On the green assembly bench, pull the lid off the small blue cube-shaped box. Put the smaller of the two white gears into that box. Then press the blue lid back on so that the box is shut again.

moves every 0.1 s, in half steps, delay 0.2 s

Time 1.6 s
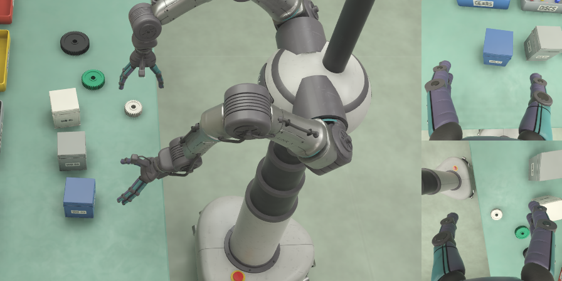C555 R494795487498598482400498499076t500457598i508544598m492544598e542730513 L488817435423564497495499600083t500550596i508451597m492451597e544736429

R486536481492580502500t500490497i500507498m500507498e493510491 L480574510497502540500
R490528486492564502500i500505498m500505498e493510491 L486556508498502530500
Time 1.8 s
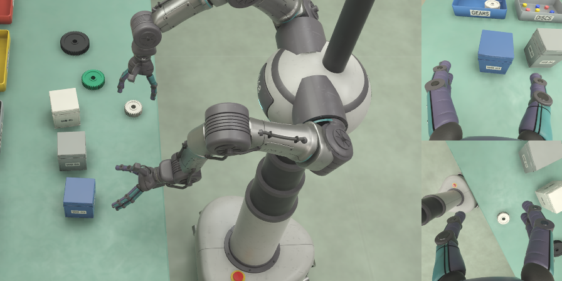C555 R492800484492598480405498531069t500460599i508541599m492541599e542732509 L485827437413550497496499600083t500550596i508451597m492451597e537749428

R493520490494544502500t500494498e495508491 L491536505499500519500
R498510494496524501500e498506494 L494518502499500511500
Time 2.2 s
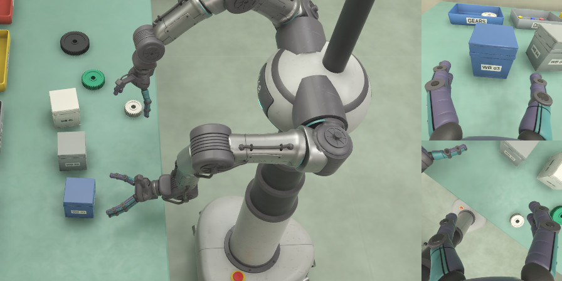C555 R490805482483597481426500567081t500454597i508546597m492546597e541734507 L482837438405532497497500600083t500550596i508451597m492451597e532769429

hold
hold
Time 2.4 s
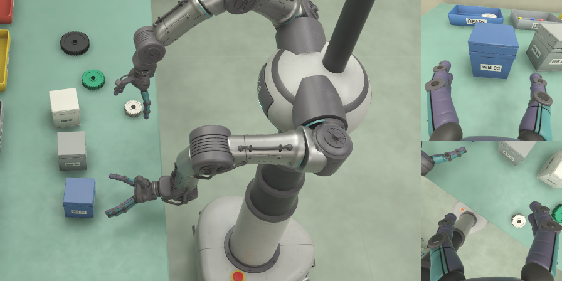C555 R490806482482596481427500568082t500453596i508546597m492546597e541734507 L481838438405531497497500600083t500550596i508451597m492451597e532770429

L485508500
L461520501501502502500
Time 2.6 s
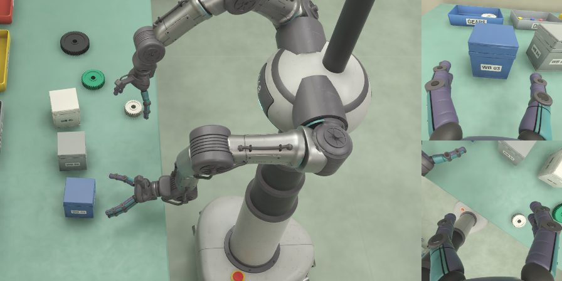C555 R490806481482597481427500568082t500453596i508546597m492546597e541734507 L481838438405531497497500600083t500550596i508451597m492451597e532770429

L448524498
L448524498500502500500
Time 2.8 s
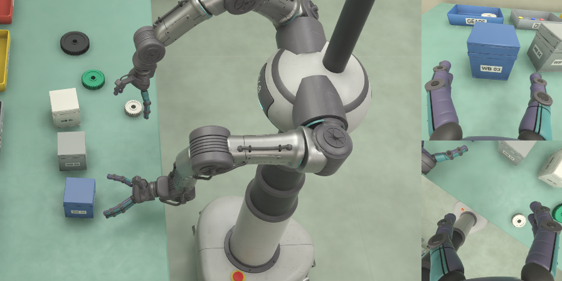C555 R490805482482597481427500568082t500453596i508546597m492546597e541734507 L479839438405531497497500600083t500550596i508451597m492451597e532771429

L454520499
L463514500
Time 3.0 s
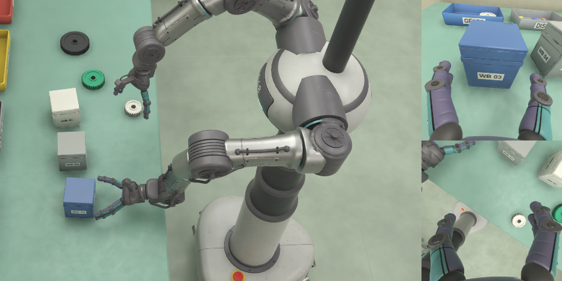C555 R490805481482597481427500568082t500453596i508546597m492546597e541734507 L473842438405530498498500600083t500550596i508451597m492451597e532775430

L477508500
hold
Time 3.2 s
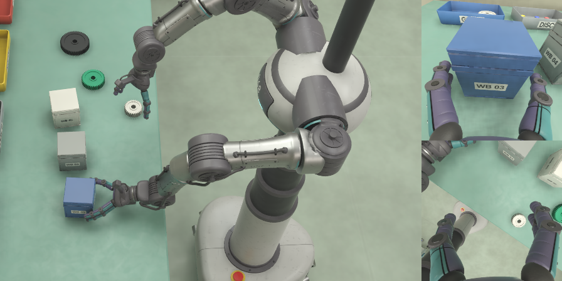C555 R490805482482597481427500568082t500453596i508546597m492546597e541734507 L468844438405531498498500600083t500550596i508451597m492451597e532779431

hold
L500498500
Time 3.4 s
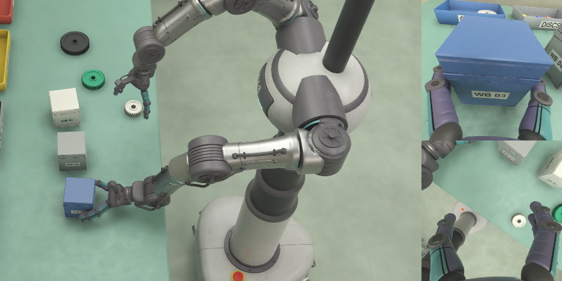C555 R490805482482597481427500568082t500453596i508546597m492546597e541734507 L466844438405531498498500600083t500550596i508451597m492451597e532782431

Lt500496500i500504500m500504500
Lt500493500i500507500m500507500
Lt500490500i500510500m500510500
Lt500489500i500510500m500510500
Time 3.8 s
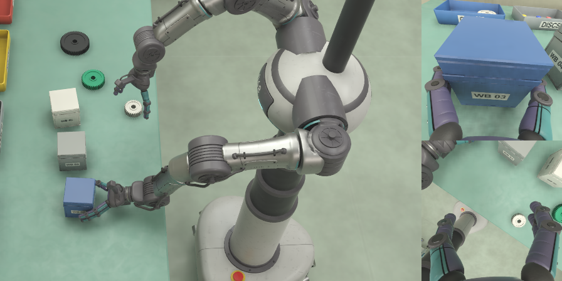C555 R490805482482597481427500568082t500453596i508546597m492546597e541734507 L466844438405531498498500600083t500549596i508452597m492452597e532782431

Lt500491500i500511500m500511500
Lt500493500i500504500m500504500
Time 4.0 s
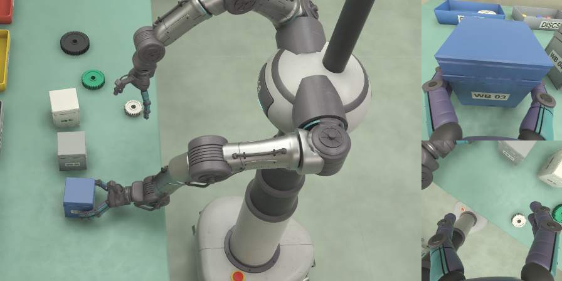C555 R490805482482597481427500568082t500453596i508546597m492546597e541734507 L466844438405531498498500600074t500543596i508458597m492458597e532782431

Lt500494501i500505500m500505500
Lt500479500i500518500m500518500
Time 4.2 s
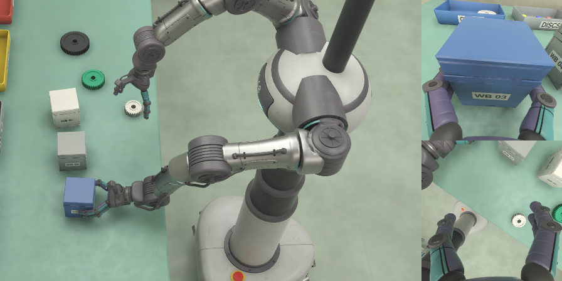C555 R490805482482597481427500568082t500453596i508546597m492546597e541734507 L466844438405531498498500600064t500538596i508463597m492463597e532782431

Lt500464493i500530496m500530496
Lt500460490i500533494m500533494
